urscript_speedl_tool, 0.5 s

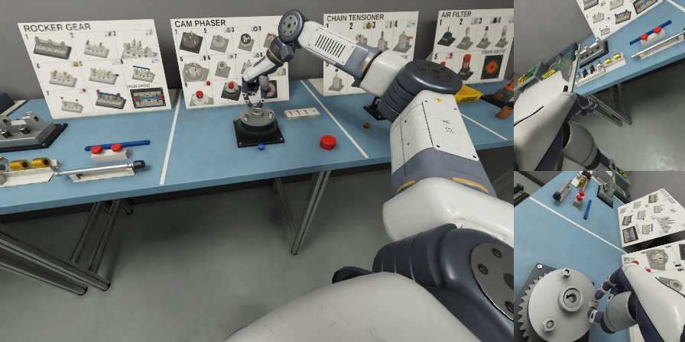R -6 302 602, 0 100 1, -99 0 11, 8, tips 15 30 125, 15 63 125, 6 44 74, -10 40 66, -22 40 59. L -522 221 18, 0 100 0, 51 0 -86, 96, tips 15 12 123, 21 -106 124, 4 -106 125, -13 -107 122, -28 -104 102. Base. Head -31 46. Camera 385, 0 72 70, 100 0 0

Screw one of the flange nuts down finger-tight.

speedl(in_tool([-0.001, -0.001, 0.001, 0.00, 0.00, 0.28]), a=5) # right
rq_move(255) # right
set_thumb([0.000, 0.011, 0.000]) # right
set_index([0.002, -0.010, 0.000]) # right
set_middle([0.000, 0.000, 0.000]) # right
set_ring([0.000, 0.000, 0.000]) # right
set_little([0.000, 0.000, 0.000]) # right
speedl(in_tool([0.000, 0.000, 0.000, 0.00, 0.00, 0.00]), a=5) # left
rq_move(0) # left
set_thumb([0.000, 0.000, 0.000]) # left
set_index([0.000, 0.000, 0.000]) # left
set_middle([0.000, 0.000, 0.000]) # left
set_ring([0.000, 0.000, 0.000]) # left
set_little([0.000, 0.000, 0.000]) # left
set_base([0.000, 0.000, 0.000])
set_head([0.00, 0.00])
